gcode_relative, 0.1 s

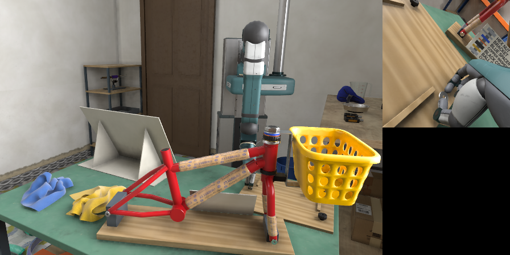R 479 -73 745, 0 0 -100, 98 -21 0, 6, tips 18 31 107, 18 61 108, 6 44 68. Base. Camera 1439 -322 1234, -97 2 -26, 2 100 2

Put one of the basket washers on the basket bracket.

G91 G1 X0.0 Y0.0 Z10.0 A0.0 B0.0 C0.0 S0.0
